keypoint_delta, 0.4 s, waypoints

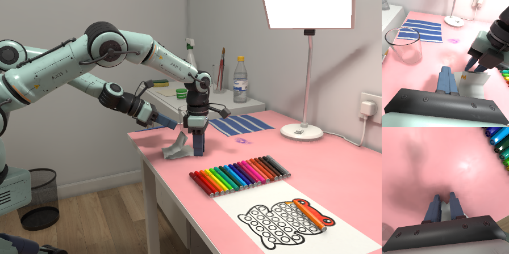R 15 412 981, 0 100 0, -20 0 -98, 23. L -72 352 1068, 84 52 18, 21 0 -98, 0. Camera 425, -1 32 95, 100 3 0

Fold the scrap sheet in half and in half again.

R500502500500501500500501500 L500500500
